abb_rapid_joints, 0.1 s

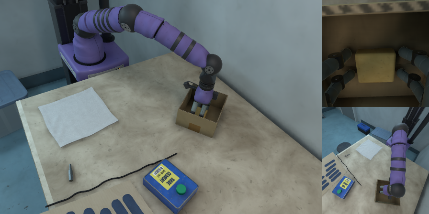R joints -8 58 29 60 -26 67 -86, 660 239 19, 2 1 -100, -51 86 0, 67, tips 18 -42 146, 18 42 146, -18 42 146, -18 -42 147. Torso joints 380. Camera 1158 -376 801, -55 44 -71, 56 83 8
MoveAbsJ [-8.2,57.7,29.3,59.5,-26.3,67.5,-85.7], vmax, fine, tool0;
g_MoveTo 67.3;
Set_thumb [18.4,-41.7,146.5];
Set_index [18.4,41.6,146.3];
Set_middle [-18.4,41.7,146.5];
Set_ring [-18.4,-41.5,146.6];
Set_torso [380.2];

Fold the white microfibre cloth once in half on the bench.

MoveAbsJ [-8.0,56.7,29.5,59.9,-26.2,67.6,-85.7], vmax, fine, tool0;
g_MoveTo 68.3;
Set_thumb [18.4,-42.4,146.5];
Set_index [18.4,42.7,146.3];
Set_middle [-18.4,42.4,146.5];
Set_ring [-18.4,-42.2,146.6];
